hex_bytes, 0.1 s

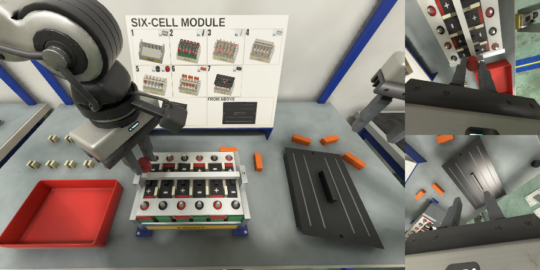R 320 216 202, 0 100 0, 87 0 -49, 44. L -114 262 163, 0 100 0, -49 0 -87, 23. Base. Head 0 49. Camera 432, 0 75 66, 100 0 0

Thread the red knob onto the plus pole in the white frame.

80080080080080080098D800800800800800800E177B9800800800800
